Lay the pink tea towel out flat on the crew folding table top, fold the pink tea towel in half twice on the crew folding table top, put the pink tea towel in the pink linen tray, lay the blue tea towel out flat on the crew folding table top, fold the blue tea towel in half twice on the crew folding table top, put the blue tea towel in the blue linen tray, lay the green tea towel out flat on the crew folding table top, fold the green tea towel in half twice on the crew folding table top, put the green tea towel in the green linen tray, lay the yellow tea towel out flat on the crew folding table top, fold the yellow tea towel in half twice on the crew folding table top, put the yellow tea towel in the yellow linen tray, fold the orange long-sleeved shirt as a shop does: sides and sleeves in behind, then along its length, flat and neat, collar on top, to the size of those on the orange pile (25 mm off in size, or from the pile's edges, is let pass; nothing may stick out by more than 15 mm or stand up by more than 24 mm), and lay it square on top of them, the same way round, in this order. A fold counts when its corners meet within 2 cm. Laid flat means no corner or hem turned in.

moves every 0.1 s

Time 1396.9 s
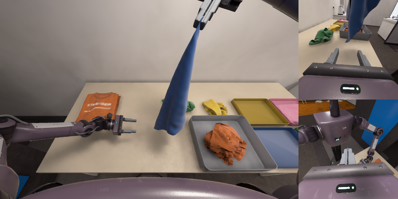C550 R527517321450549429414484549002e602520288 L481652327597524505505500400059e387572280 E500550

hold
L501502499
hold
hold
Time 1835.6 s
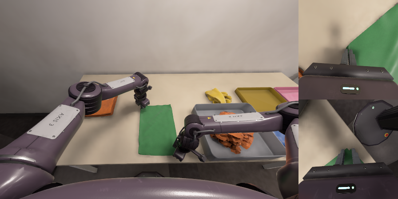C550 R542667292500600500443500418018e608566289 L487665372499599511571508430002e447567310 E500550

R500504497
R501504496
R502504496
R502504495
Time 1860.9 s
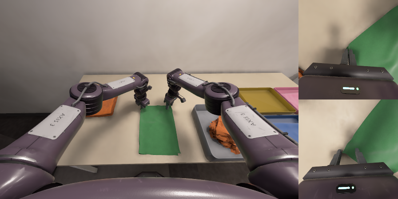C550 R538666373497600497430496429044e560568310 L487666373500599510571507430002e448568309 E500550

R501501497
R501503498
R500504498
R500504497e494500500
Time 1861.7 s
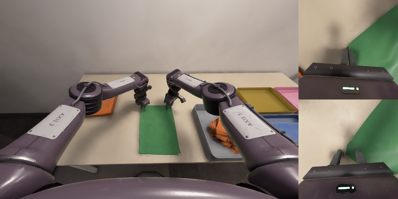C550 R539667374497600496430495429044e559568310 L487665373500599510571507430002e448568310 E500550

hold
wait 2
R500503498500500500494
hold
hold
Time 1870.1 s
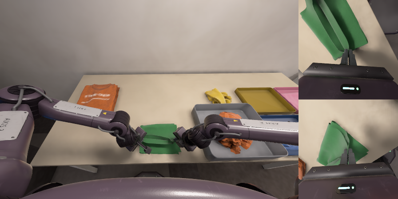C550 R538655307479594528563535430003e622560273 L489655307520594528439535429002e406562301 E500550

L499502498500501501500
hold
hold
R500502498 L499502498
R500503497501500499500 L500503496501500501500
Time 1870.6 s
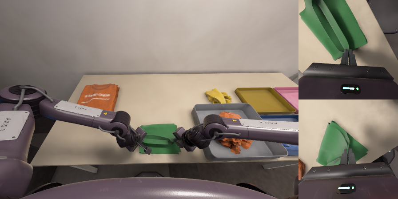C550 R538655307480594527563534430003e621560274 L489656307520594528438534429002e407562301 E500550

R499505495501499498500 L500505493501501502500
R499507493501499497500 L500506491501501503500
R498508492502499496500 L499507490502501504500
R498508492502499496500 L500508490502501504500
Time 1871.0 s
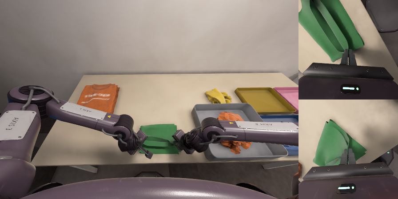C550 R538657305483594529565533431003e620562276 L489657304517594529436533431002e411565303 E500550

R498508491501498496500e492502512 L500508489501501504500
R499508491499498496500 L500507490499501504500
R499507491497499496500 L499507491497501504500
R499507492496500496500 L499507491496501504500
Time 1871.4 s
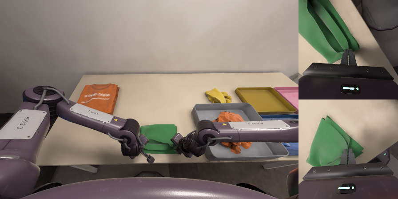C550 R537660301488595528568528433003e616563281 L489660299511595528433528431002e416567305 E500550

R500507492495500496500 L499507491495501503500e510498503
R500507493495499496500 L499506492495500503500
R500505494497499497500 L499505494497500502500
R500503496498500498500 L499504495498501502500
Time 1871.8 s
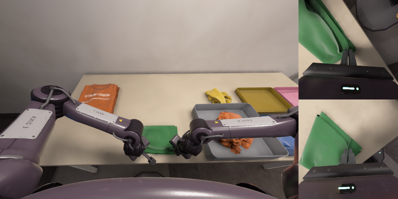C550 R537663298492597522570521432003e612565286 L489662297508597523432521430002e420568306 E500550

hold
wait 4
L499501500
hold
hold
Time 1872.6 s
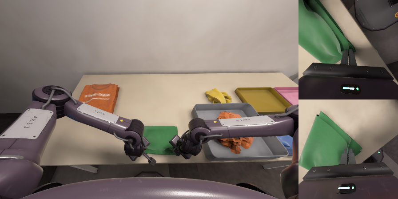C550 R538663298493598521570519431003e612565286 L489663296507597521431520431002e421568306 E500550

hold
R500502498 L499502499
hold
R500502496 L499503499
R500502495
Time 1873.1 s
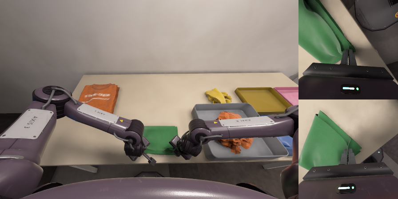C550 R538663297493598521570519431003e612565286 L489663296507597521431520431002e421568306 E500550

hold
R499502498 L499502499
L499503499
hold
hold
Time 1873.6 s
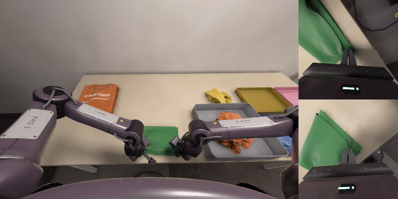C550 R537663297493598521570519431003e612566286 L489663296507597521431520431002e421568307 E500550

hold
R500502499
R501503499500500500514 L498503499500500500514
R501503498500500500505 L498504499500500500505
R500503498500500500512 L498505499500500500512
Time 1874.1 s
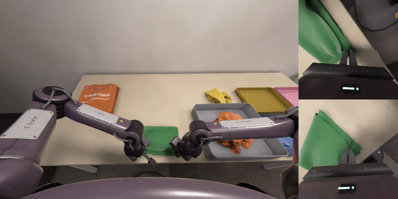C550 R538664297493598521570520431003e612566286 L489664296507597521431520431012e420568306 E500550

hold
R501502500
L499501499
R500500499
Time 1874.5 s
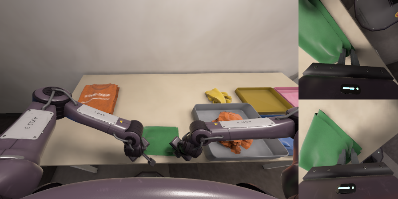C550 R538664296493598521570520431015e612566285 L489664296507597521431520431014e420569306 E500550

hold
R499501499500500500507 L500501499500500500508
R500501498 L499501498
R501501497 L498501498
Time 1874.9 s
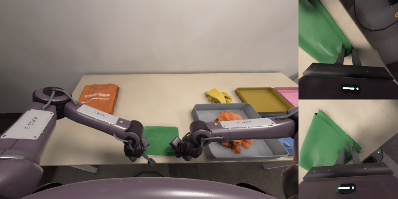C550 R538664296493598521570519431022e612566285 L489664295507597521431520431022e420569306 E500550

R503500495 L496501496
R505500494 L496500494
R505501493 L495500494
R506501493 L494501494
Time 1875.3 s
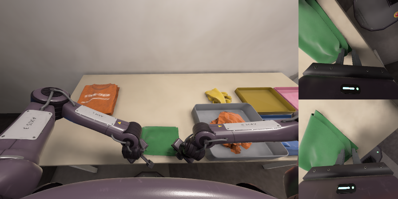C550 R540664294493598521570519431022e615565283 L487664294507597521431520431022e419569306 E500550

R505499494 L494499495
R504496494 L495496495
R503490496 L496490496
R503485498 L497485497
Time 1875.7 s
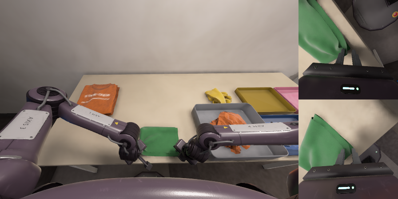C550 R542660292493598521570520431022e617564280 L485661292507597521431520431022e417568305 E500550

R502481498 L498482498
R501482498 L498483498
R500487498 L498487499
R500492499 L498493498
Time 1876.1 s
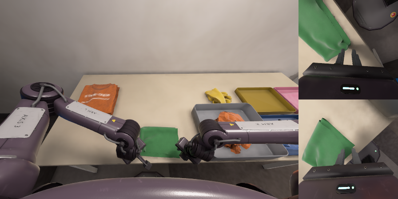C550 R543653292493598521570520431022e619561279 L485654291507597521431520431022e417564306 E500550

R500497499 L499497499
hold
hold
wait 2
R499501499
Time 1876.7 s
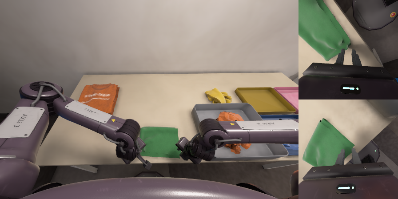C550 R543653292493598521570520431022e619560278 L485653291507597521431520431022e417563306 E500550

R498502500
hold
hold
hold
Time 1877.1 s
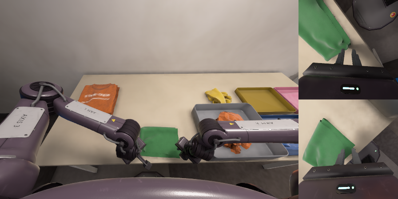C550 R543653292493598521570519431022e618560279 L485653291507597521431520431022e417563306 E500550

L498500500500499499500
L497500500500499497505
L494500501499498493500
L490499502499496489500
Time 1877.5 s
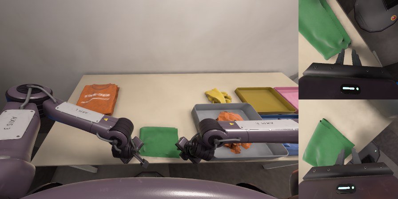C550 R543653292493598521570520431022e618560279 L483653292513597521434524429022e410563303 E500550

L487498503499495486500
L486498504499495486503e442491455
L487498503499496486500
L490498503499497487500
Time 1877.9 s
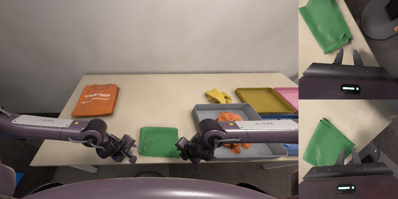C550 R543653292493598521570519431022e619561279 L478652294529594520444534424030e387561285 E500550

L493499502500497491500
L496499501501498495500
hold
hold
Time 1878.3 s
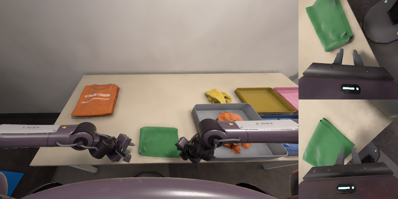C550 R543653292493598521570519431022e618561279 L476651295536591522450539423030e380561275 E500550

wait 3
L500501499
hold
L501501499
hold
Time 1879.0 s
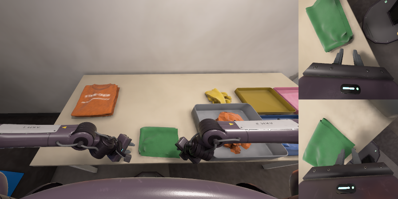C550 R543653292493598521570519431022e618561279 L476651295536591522450539423030e380561275 E500550

hold
hold
R499501499500502500503 L502502499498499501503
R498502499499504500490 L505503499497497503486
R496503500497508501500 L511505499496495507500
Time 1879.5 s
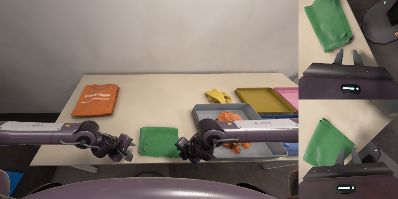C550 R542653292494598520568519429022e618561281 L477652295534592520450536421030e383561279 E500550

R493504500496511502485 L516507499494493510477
R492505500496514502500e488500515 L519508499493491511500
R492505499496515502488e488501515 L519508499493491511479
R491505499496515502500e489502512 L516508498495493510500
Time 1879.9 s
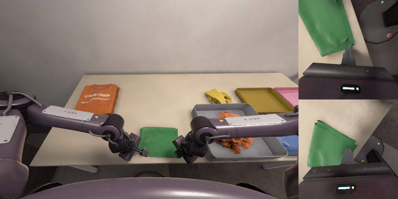C550 R539655292494599516554516418000e613562286 L484655294520597515455522414000e403565298 E500550

R490506499496515502500 L512508498496494507500
R491508499496516502500 L508508498
R491509498495516502500 L504509497499499501500
R492509499496514502500 L501509497
